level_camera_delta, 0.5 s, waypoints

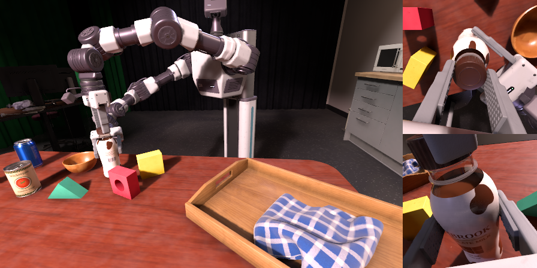R -343 275 585, 40 23 -89, -91 -1 -41, 64. L -349 199 600, -1 100 -1, -74 0 68, 40. Camera 373, -2 35 94, 100 5 0

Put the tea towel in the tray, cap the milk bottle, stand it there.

R500500500500500500478 L500501501501618499481
